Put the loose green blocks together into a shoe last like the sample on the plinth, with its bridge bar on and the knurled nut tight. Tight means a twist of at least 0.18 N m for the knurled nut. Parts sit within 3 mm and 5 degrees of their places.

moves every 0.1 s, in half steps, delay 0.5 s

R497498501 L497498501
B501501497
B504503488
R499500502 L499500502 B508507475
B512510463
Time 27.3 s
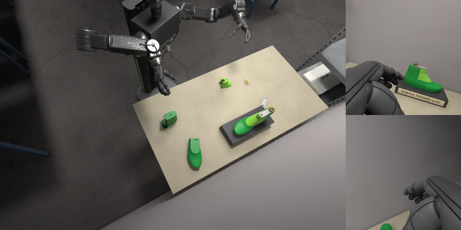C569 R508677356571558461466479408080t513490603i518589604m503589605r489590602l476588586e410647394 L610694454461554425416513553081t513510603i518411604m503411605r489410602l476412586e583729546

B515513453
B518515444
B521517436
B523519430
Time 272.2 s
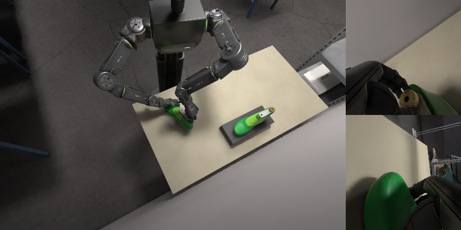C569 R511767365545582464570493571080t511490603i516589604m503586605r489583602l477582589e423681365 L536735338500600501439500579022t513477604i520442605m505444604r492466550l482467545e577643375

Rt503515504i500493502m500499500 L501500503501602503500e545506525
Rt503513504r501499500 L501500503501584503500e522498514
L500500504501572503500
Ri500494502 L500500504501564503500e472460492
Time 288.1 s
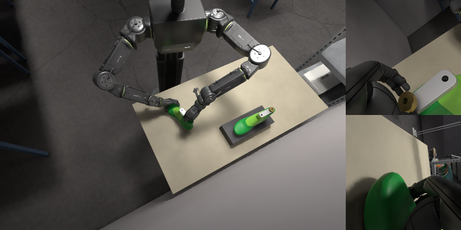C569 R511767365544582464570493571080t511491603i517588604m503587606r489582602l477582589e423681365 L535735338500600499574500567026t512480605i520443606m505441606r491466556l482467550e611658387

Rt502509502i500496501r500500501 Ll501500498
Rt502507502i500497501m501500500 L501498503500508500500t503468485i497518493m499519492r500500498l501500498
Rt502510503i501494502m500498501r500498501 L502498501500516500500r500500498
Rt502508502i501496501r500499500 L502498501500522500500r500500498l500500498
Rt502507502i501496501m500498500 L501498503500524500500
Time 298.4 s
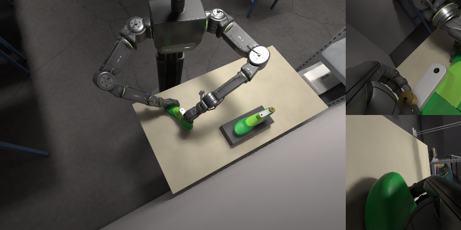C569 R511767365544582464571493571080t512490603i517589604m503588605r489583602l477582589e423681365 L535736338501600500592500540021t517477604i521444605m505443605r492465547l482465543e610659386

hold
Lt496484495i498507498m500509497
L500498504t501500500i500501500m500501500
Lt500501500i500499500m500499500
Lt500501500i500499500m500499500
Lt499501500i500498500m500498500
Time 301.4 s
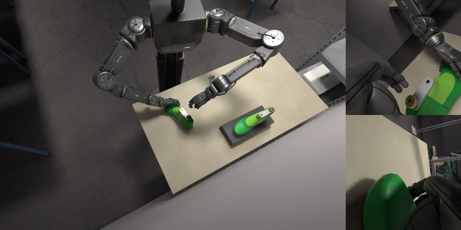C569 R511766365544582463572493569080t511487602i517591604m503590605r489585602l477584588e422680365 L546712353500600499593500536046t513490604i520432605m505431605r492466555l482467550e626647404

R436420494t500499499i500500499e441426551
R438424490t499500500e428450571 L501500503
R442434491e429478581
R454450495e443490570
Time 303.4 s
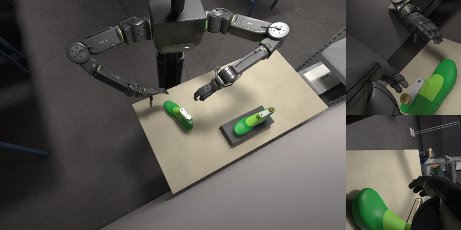C569 R489737366544582463572493569080t513475595i517603595m503604597r489604593l476600576e398658385 L550708358501600500593500535046t513490604i520432605m505431605r492466555l482467550e629646409

hold
hold
hold
hold
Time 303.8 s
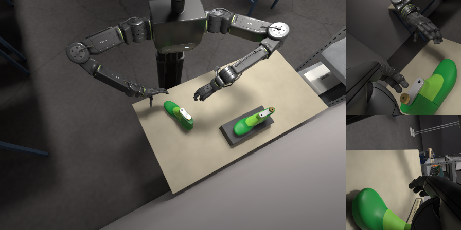C569 R489737366544582463572493569080t513475595i517603595m503604597r489604593l476600576e398658385 L550708358501600500594499535046t513490604i520432605m505431605r492466555l482467550e629646409

done
